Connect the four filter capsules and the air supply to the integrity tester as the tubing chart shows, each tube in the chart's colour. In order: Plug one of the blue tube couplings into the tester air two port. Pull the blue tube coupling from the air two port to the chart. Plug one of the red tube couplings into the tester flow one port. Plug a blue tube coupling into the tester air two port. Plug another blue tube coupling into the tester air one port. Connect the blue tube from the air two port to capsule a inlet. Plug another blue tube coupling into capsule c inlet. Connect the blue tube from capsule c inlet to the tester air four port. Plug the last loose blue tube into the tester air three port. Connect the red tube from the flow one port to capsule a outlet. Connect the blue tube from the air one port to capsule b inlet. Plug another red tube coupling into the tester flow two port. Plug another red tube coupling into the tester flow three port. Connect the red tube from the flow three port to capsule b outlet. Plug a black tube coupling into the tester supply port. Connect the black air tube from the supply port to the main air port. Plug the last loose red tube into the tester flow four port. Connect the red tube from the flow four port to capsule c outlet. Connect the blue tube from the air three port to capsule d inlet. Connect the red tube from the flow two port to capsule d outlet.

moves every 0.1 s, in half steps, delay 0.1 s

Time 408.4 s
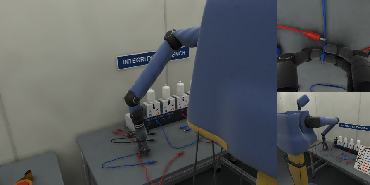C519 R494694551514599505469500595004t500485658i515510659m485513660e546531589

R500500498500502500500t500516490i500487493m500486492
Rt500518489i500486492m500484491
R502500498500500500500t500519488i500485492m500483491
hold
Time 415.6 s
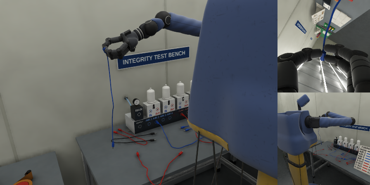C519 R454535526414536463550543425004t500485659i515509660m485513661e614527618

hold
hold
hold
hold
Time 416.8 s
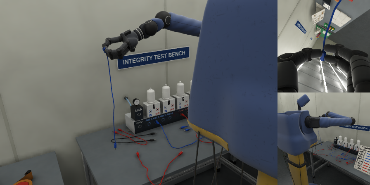C519 R454535526414536463550543425004t500485659i515509660m485513661e614527618

hold
hold
hold
hold
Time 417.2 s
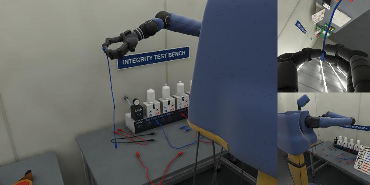C519 R454535526414536463550543425004t500485659i515509660m485513661e614527618

hold
hold
hold
hold
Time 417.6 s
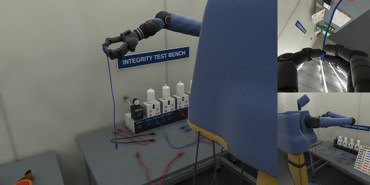C519 R454535526414536463550543425004t500485659i515509660m485513661e614527618

hold
R497512472498498496500
R499532450495496490500
R510562437496494482500
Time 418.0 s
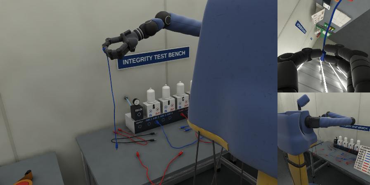C519 R454536525415536463551542425004t500485659i515509660m485513661e613527617

R527586445500496474500t500516490i500488493m500486492e482498498
R551598487499506466500t500515491i500489494e510488503
R570598538494520462500t500517489i500487493m500485492e547486508
R577592573486532461500t500519488i500486492m500483491e571490509
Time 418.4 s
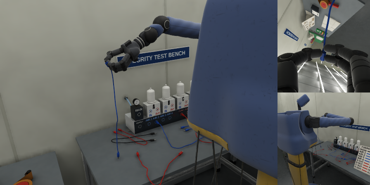C519 R460553516422549461557531424004t500485659i515509660m485513661e609527617

R576582583482540462500t500520486i500484490m500482489
R573582588480548462500
R569582588480552464500t500521486
R567582588481554466500e556492501
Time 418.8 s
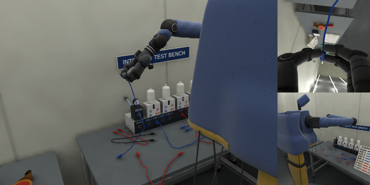C519 R476572534428565474539507408004t500485659i515509660m485513661e623527618

R565584588483556465500
R560586587485556465500
R558594587484558463500
R554598581486560463500
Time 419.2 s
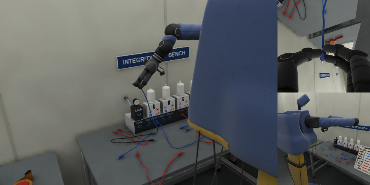C519 R490590553438578491500488401003t500485660i515509660m485513661e633526619

R550602580488560463500e474500498
R545606576490562463500e458502498
R541610572492562461500e444490501
R536614567492562463500e428470499
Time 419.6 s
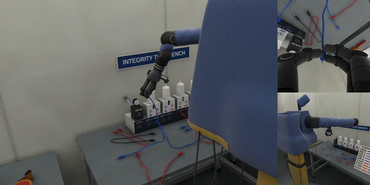C519 R501613571459591504455484412003t500485660i515509660m485513661e630528619

R530620563494560462500e415468498
R528626558497552468500e425504493
R523628550500540476500e443532491
R520634546501524486500e469554491
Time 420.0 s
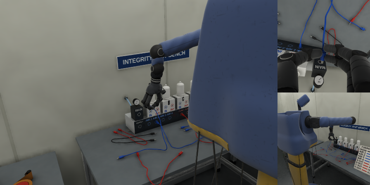C519 R509638585485598511421495439003t500485660i515509660m485513661e615525618

R516632545499512494500e491566491
R514618541498504496500e503566492
R506602540496500496500e497558490
R494576541e491544491
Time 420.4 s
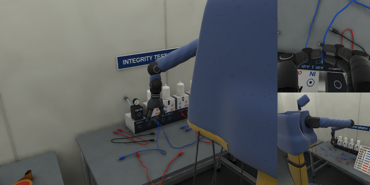C519 R513666595495599510414501449003t500485660i515509660m485513661e611536616

R484554542498500500500
R479536538
R483524532
R488508519502498502500
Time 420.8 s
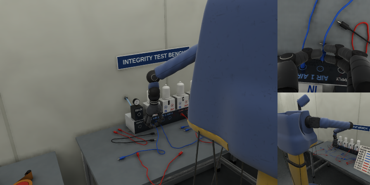C519 R511679604496600507414501449003t500485660i515509660m485513661e608544614

Rt500519487i500485491m500482490
R500496498t500516490i500488493m500485492
Rt500515490m500486492
hold
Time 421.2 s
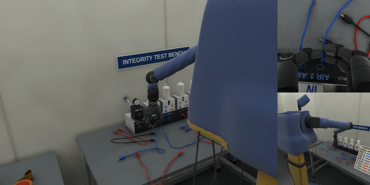C519 R509681607496600508414500448003t500485660i515509660m485513661e607544614

hold
hold
R500496498
hold
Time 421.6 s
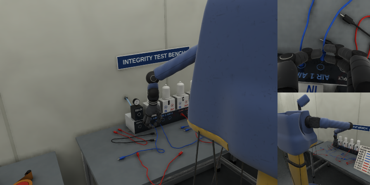C519 R509681607496600508415500448004t500485660i515509660m485513661e607544614

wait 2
R497496506
R495496513498502498500
R493496515
R493498515
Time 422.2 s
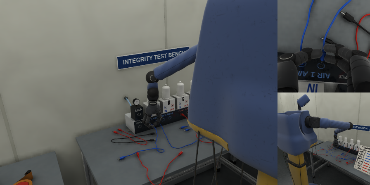C519 R509681608496600507414500448004t500485660i515509660m485513661e607544614

R493500513500500500500
R495500509
R496502502
R496502502
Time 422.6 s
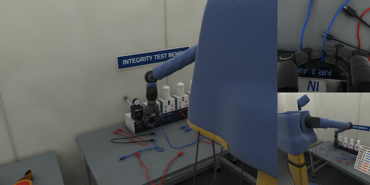C519 R508681611497600506414500449004t500485660i515509660m485513661e606545613

R498502502
R498500502
R498500502
R496498502
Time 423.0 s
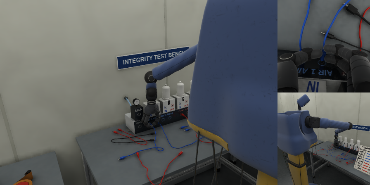C519 R507682612496600506414500449004t500485660i515509660m485513661e605545613

R496496502t500516490m500485492
R496496504t500518488i500486492m500484491
Rt500520487i500485491m500482490
Rt500521486i500484490m500481489
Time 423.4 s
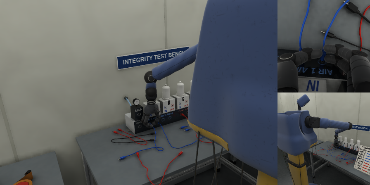C519 R507682613496600507414500449004t500485660i515509660m485513661e605545613

hold
hold
R496496502
R495496507
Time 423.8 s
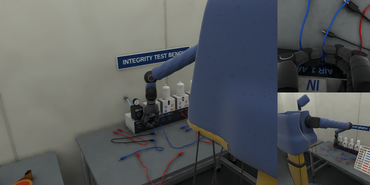C519 R507682613496600507414500449003t500485660i515509660m485513661e605545613

R493496511
R491496513502500502500e490496499
R489496515
R489496515
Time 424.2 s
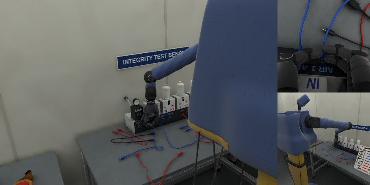C519 R506682615496600507414500449003t500485660i515509660m485513661e604545613

hold
hold
R491494513
hold
hold
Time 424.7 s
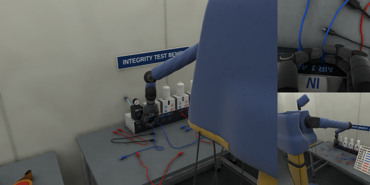C519 R506682615496600507414500449003t500485660i515509660m485513661e603545613

R496494502500500500500
R501494492
R503496492500500498500
R503496492t500520487i500485491m500482490
Rt500520486
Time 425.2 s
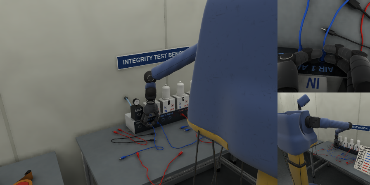C519 R506682615497600507414500449003t500485660i515509660m485513661e604545613

Rt500521485i500484490m500481489
Rt500521486
Rt500515490i500490493m500487492
R501496494t500503496i500502497m500498496
Rt500494500i500510500m500506499
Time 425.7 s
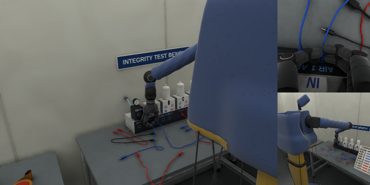C519 R506682615497600507414500449003t500485660i515509660m485513661e604544613

R501496494500500500500t500493500i500512500m500507499
Rt500492500i500510501m500507500
Rt500497499i500504500m500504500
Rm500501500
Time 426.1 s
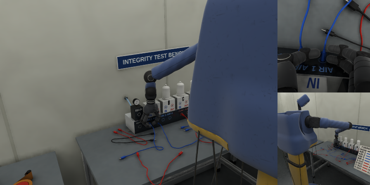C519 R506682614497600506414500449018t500479659i515519660m485519660e604544613

R498498498t500501500
R500494496t500498500i500502500m500502500
R507470487500502500500
R520446476500510500500t500498500
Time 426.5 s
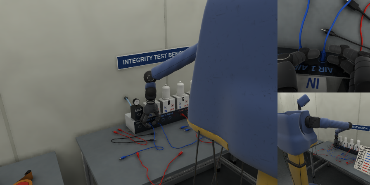C519 R506682614497600506414500449020t500478658i515521660m485521660e604544613

R552450451502534500500e549486511
R586472428502558500500e571504509
R604492414502574500500e577522505
R608500413502578500500e572526501
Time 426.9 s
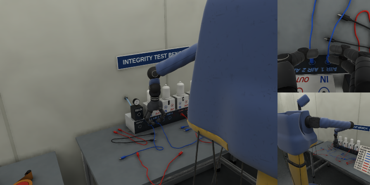C519 R516673605498600508405500470024t500476658i515522660m485522660e614542615

R606506414502578498500e562528498
R606508414502578498500e558530495
R605506416504578496500e550530493
R607506416502578496500e552526493
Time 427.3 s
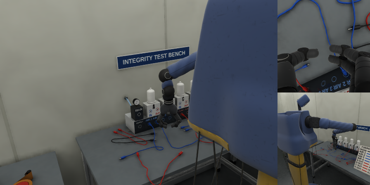C519 R539674588502599511403499525024t500476658i515522660m485523660e628547615

R603504418502574496500e538508496
R599506422502572496500e536506497
R573504441502554496500e528508497
R545502464500532496500e522512496
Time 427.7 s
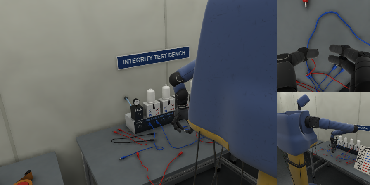C519 R560675572508599510430499572024t500476658i515522660m485523660e637550615

R522500476498520496500e531538487
R518500480498516498500e552570473
R515500487500510498500e544558478
R508498495e521526490
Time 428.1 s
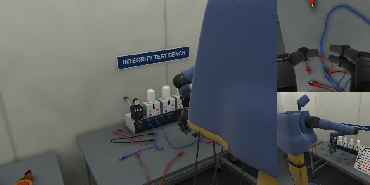C519 R568676566511599507445500584024t500476658i515522660m485523660e644558612

Re504506498
hold
hold
hold
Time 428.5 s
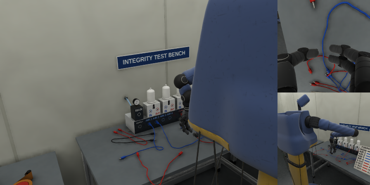C519 R569676566512599507447500585024t500476658i515522660m485523660e646561610

R502520496500502500500
R503544494500506500500e500510496
R503558494502508500500e488498503
R499558494502506500500e477486508
